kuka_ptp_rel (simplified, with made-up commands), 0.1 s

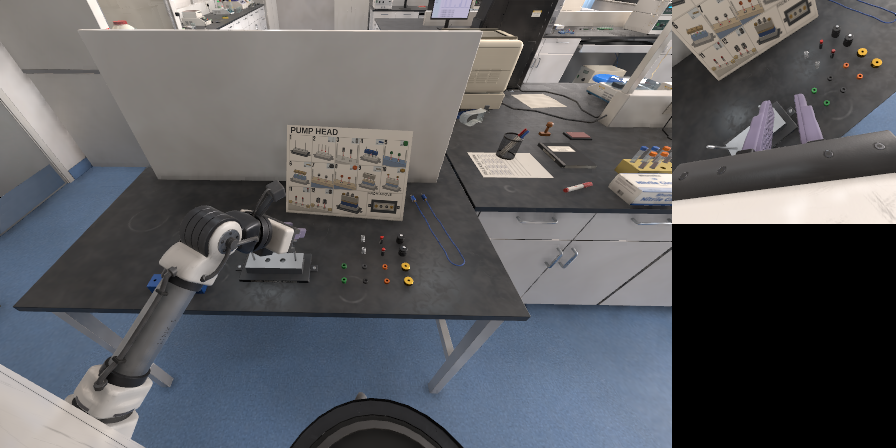R joints -116 67 72 132 -83 -68 -1, 609 262 236, 76 -13 -64, -17 -99 0, 26. Torso joints 684. Base. Head 20 44. Camera 247 28 659, 68 25 -69, 35 -94 0

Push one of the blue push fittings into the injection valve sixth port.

PTP_REL {A1 -0.11, A2 -0.02, A3 -0.07, A4 0.05, A5 -0.11, A6 -0.01, A7 0.06}
SET_base({forward 12.4, left -17.8, turn_left 1.00})
